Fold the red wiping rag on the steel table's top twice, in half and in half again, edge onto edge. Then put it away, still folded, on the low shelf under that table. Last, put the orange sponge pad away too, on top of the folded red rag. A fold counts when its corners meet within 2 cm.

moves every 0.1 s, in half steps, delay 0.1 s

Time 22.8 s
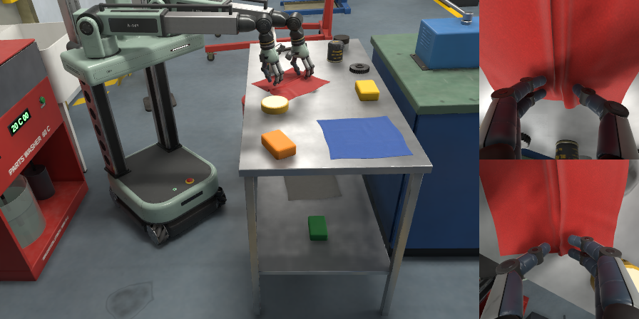C535 R527677650513599503562494421027t500478646i512521647m488521647e494615650 L562684680517598506439506579045t500533645i512471646m488471646e528621683

Lt500511501i500497500
hold
L497496503500500500500t500500501i500502500m500502500
L497482503t500493499i500505499m500505499
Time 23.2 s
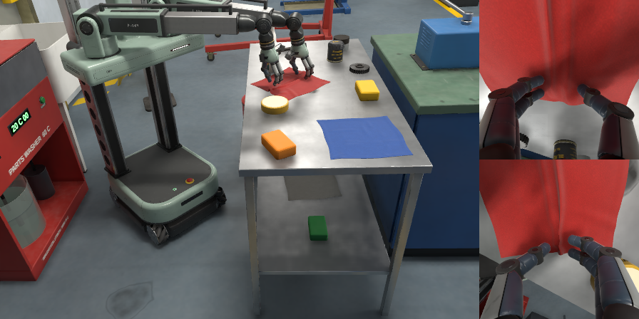C535 R527677650513599503562494421027t500478646i512521647m488521647e494615650 L562684681516598508438504579050t500537646i512470646m488470646e528621683

L500468500t500488499i500508499m500508499
L503458495496500501500t500489498i500507499m500507499
L507460489494500505500t500491498i500507499m500507499
L510468487492502509500t500497501i500503501m500503501
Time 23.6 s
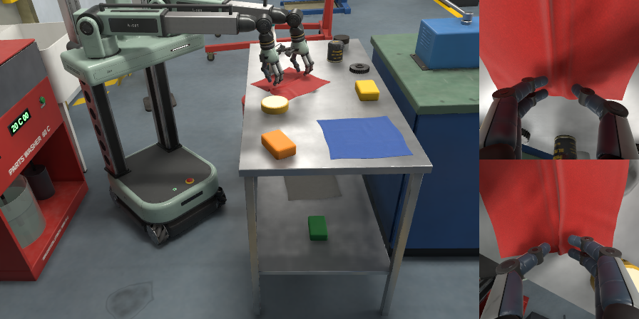C535 R527677650513599503562494421027t500478646i512521647m488521647e494615650 L562679680516599506438505579031t500526644i512477645m488477645e529617684

L511478488492502509500i500502501m500502501
Lt500499502
Lt500499500
Lt500495498i500504499m500504499
